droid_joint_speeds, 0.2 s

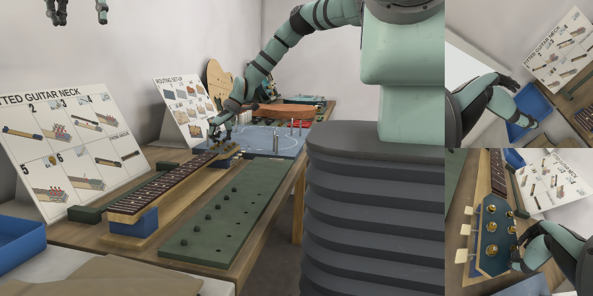R joints 74 66 -121 74 -1 26 73, 488 -365 48, 0 0 -100, 67 74 0, 5, tips 15 25 90, 16 48 91, 6 37 63. L joints 77 76 -54 110 101 -94 82, 501 254 389, 0 0 -100, -100 0 0, 70, tips 12 2 105, 18 -80 105, 3 -81 105. Torso joints 386. Base. Camera 77 774 329, 32 -92 -24, -94 -33 0

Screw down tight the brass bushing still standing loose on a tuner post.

[0.00, 0.00, 0.00, 0.00, 0.00, 0.00, 0.00, 1.00, 0.003, 0.051, -0.025, 0.009, -0.045, -0.025, 0.000, 0.000, -0.008, 0.00, 0.00, 0.00, 0.00, 0.00, 0.00, 0.00, 0.13, 0.000, 0.000, 0.000, 0.000, 0.000, 0.000, 0.000, 0.000, 0.000, 0.000, 0.000, 0.000, 0.00]
